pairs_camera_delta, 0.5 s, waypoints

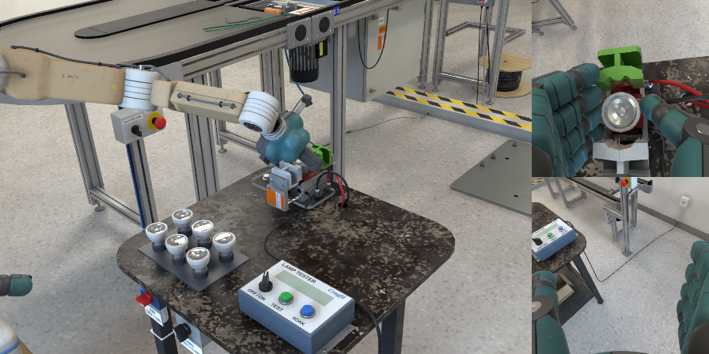R -341 197 677, 89 38 24, -1 56 -83, 156, tips 0 -96 181, 43 93 184, 14 93 184, -14 93 184, -43 93 184. L 94 -47 1436, 41 35 84, 70 47 -54, 46, tips 0 38 180, 43 -34 183, 14 -34 183, -14 -34 183, -43 -34 183. Camera 1527, -6 -87 -49

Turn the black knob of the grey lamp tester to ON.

R: position x=+0 y=+0 z=+0 rotation rx=+0.0 ry=+0.0 rz=-0.1 | L: position x=+0 y=-1 z=+0 grip=+8 thumb thumb_x=+0 thumb_y=+4 thumb_z=+0 index index_x=+0 index_y=-4 index_z=+0 middle middle_x=+0 middle_y=-4 middle_z=+0 ring ring_x=+0 ring_y=-5 ring_z=+0 little little_x=+0 little_y=-4 little_z=+0
